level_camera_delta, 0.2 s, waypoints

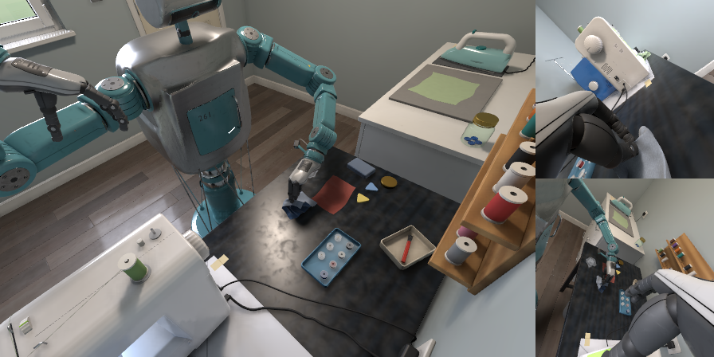R -355 241 397, 0 100 0, 96 0 27, 96, tips 15 -12 123, 21 106 124, 4 106 125. L 31 642 531, -21 93 -30, 49 36 79, 0, tips 15 -40 124, 17 -54 125, 6 -45 63. Camera 693, -6 71 70, 100 9 0

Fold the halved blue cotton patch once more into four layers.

R500500500501500500500t500500500i500500500m500500500 L483516472527507479501t501494498i501506498m500500501
